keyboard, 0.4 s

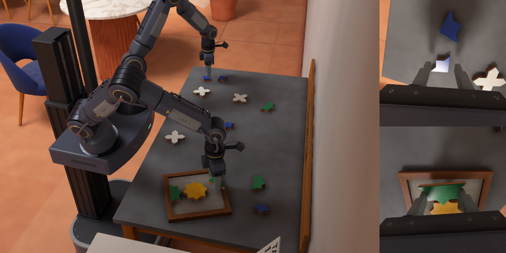R 59 983 963, 0 100 0, 22 0 -98, 62. L 67 997 1750, 0 100 0, 6 0 -100, 48. Base. Camera 1044, -2 61 79, 100 3 0

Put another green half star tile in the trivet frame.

R> a2 f14 s6 e3 x11
